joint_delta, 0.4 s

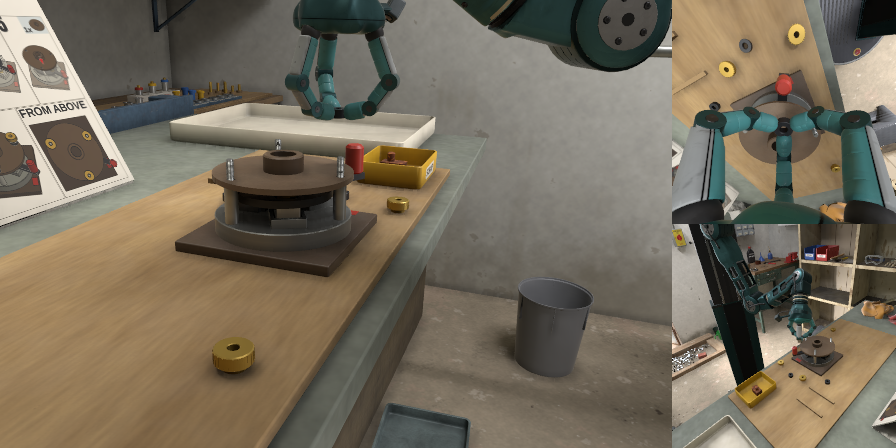R joints -39 15 110 -41 -108 -123, 411 183 137, 0 0 -100, -80 60 0, 16, tips 0 -17 135, 14 8 136, -13 7 136. Torso joints 794. Base. Camera 21 681 237, 58 -74 -34, -78 -62 2

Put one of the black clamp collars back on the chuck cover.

R411488503487479536485t500504497i492496494m508496495 B500500500
